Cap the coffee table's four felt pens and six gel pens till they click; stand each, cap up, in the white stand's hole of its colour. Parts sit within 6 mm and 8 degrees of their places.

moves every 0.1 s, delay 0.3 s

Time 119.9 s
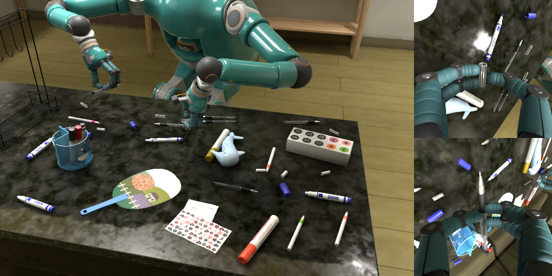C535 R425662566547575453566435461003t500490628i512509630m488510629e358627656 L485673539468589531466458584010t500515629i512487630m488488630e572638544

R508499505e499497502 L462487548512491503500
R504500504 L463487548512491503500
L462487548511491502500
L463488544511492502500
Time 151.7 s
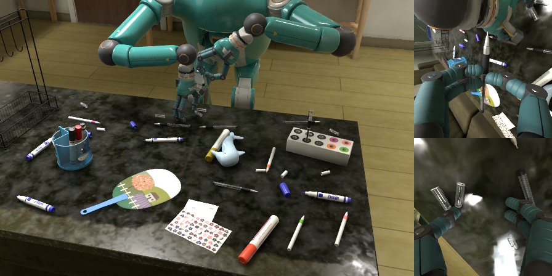C535 R486700588499600500446499416071t500456644i512543645m488543645e416649612 L500648565430571500571570500003t500512628i512493630m488493630e614624576

hold
R501498500 L506498499
R501492500 L514496497
R503483501i500499500 L527492494
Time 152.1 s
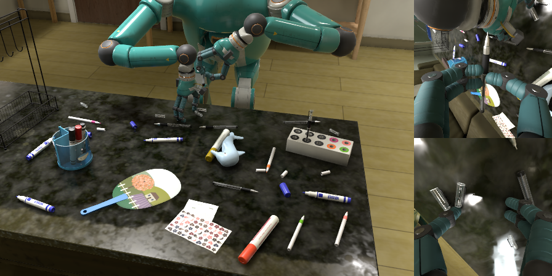C535 R486700588500600499446499416070t500456644i512543645m488543645e416649612 L500648565430571500571570500003t500512628i512493630m488493630e614624576

R507477503t500503496i500496494m500496494e503484490 L537489492
R515476506t500508491i500488484m500488485e509479485 L541488491
R521479509t500512486i500489486e514478482 L539488492
R520487509t500510489i500490491m500490491e515485485 L530490494t500487493i500513491m500514490
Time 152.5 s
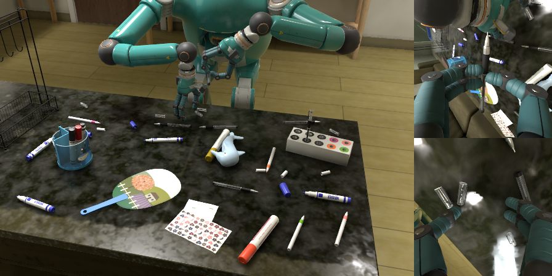C535 R488695589500600500446500416070t500456644i512543646m488543645e417646609 L509645563430571500571570500003t500512628i512493630m488493630e623621581

R516493506t500507493i500490497m500490497 L519494496
R509498503t500503498i500490499m500488500 L509498498
R503500501t500503499i500489499m500490500
Rt500505501i500495500m500495500
